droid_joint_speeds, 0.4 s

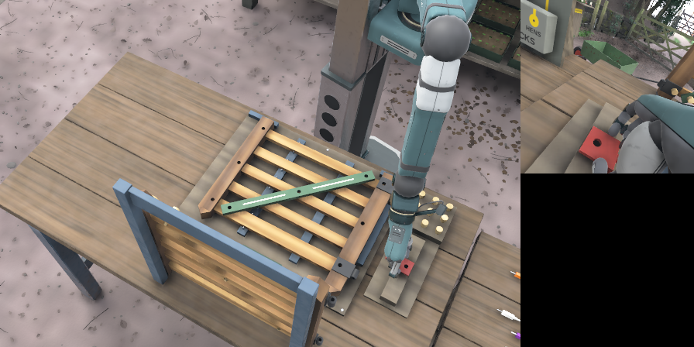R joints 61 64 96 -21 27, 384 -517 39, 29 4 -96, 14 -99 0, 21, tips 17 22 107, 17 72 108, 6 44 65. Torso joints 797. Base. Camera 464 -1181 1397, -34 41 -85, 77 64 0

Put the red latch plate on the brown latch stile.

[0.11, -0.23, 0.13, 0.19, -0.60, 0.94, -0.001, 0.003, -0.001, 0.000, 0.000, 0.000, 0.000, 0.001, -0.002, 0.000, 0.000, 0.000, 0.000]
